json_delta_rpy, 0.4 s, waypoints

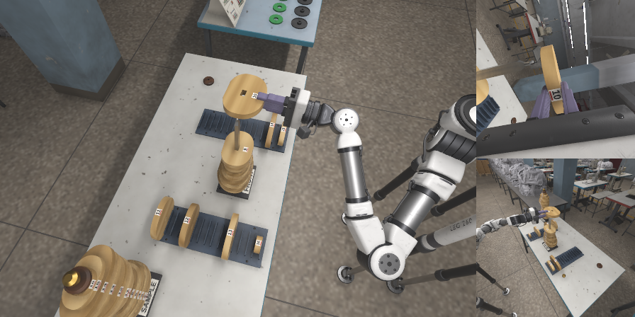R 753 14 454, 100 -8 -2, 2 0 100, 21. Base. Camera 690 527 1057, 11 -47 -88, -97 -25 1

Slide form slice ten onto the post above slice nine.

{"arm": {"position": {"x": 1.0, "y": 43.0, "z": -10.9}, "rotation": {"roll": -0.3, "pitch": -0.9, "yaw": 4.7}, "grip": 0.00}, "base": {"forward": -0.3, "left": 0.6, "turn_left": 0.0}}
